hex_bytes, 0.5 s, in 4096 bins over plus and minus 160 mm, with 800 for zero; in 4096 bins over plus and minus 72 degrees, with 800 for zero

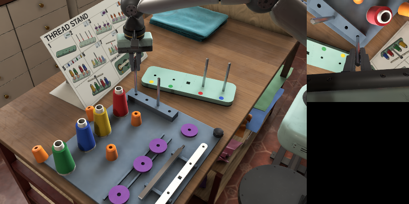R -54 600 821, -1 100 0, -99 -1 -15, 9. Base. Camera 762, 1 68 73, 100 -1 0

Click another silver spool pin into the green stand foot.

7E47E8784800800800FFC800800800
